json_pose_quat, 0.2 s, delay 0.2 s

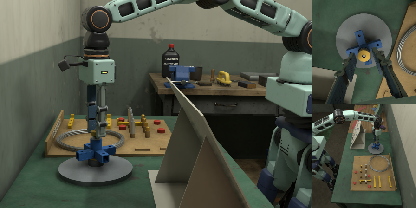R 683 180 978, 0 0 -100, 46 -89 0, 42. Base. Camera 640 1147 1249, -12 -97 -21, -99 11 4
{"arm": {"position": [0.683, 0.180, 0.978], "rotation": [0.001, 0.972, 0.236, -0.003], "gripper": 0.042}, "base": [0.000, 0.000, 0.000]}

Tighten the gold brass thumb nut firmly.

{"arm": {"position": [0.683, 0.180, 0.977], "gripper": 0.000}}
